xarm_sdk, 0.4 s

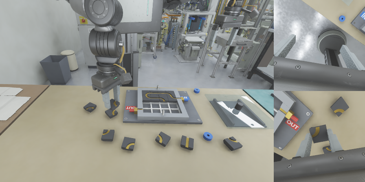R 578 -232 953, 0 -1 -100, 60 -80 1, 38. L 460 339 1091, 0 0 -100, 0 -100 0, 110. Base. Camera 961 -277 1265, -77 28 -57, 33 94 2
right.set_servo_cartesian([578.1, -231.7, 952.9, 179.7, 0.2, 37.0])
right.set_gripper_position(294)
left.set_servo_cartesian([460.1, 338.9, 1091.1, -180.0, 0.0, 0.0])
left.set_gripper_position(850)
base.move(0.0, 0.0, 0.0)

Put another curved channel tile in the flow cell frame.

right.set_servo_cartesian([576.9, -104.1, 952.2, 180.0, -0.1, 53.7])
right.set_gripper_position(209)
left.set_servo_cartesian([460.2, 339.1, 1090.8, -180.0, 0.0, 0.0])
